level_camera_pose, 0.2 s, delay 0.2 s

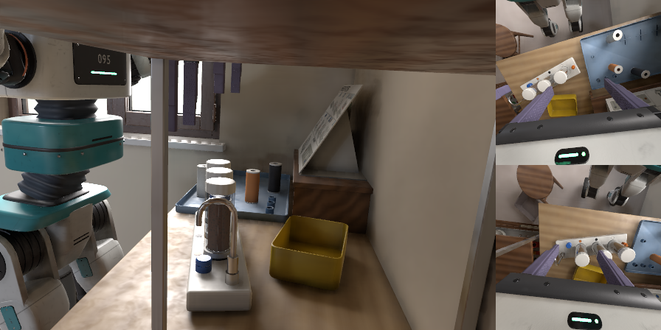R -120 74 679, 0 100 0, 16 0 99, 96. L -50 14 957, 0 100 0, 24 0 97, 128. Base. Camera 381, 1 21 98, 100 -5 0
R470519420500600500516500599096 L488504489500600500524500597128 B500500500

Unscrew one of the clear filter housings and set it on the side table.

R486526423500600500495500600076
